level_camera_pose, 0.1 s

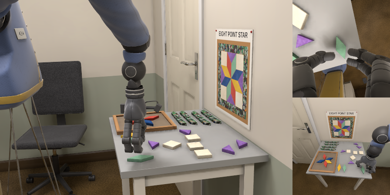R -47 404 1001, 0 100 0, -22 0 -98, 32, tips 0 -28 159, 15 26 160, -15 26 160. Base. Camera 446, -1 22 97, 100 4 0
R488601500500600500478500402032t500500500i500500500m500500500 B500500500

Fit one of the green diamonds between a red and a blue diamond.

R489605500i500499500m500499500
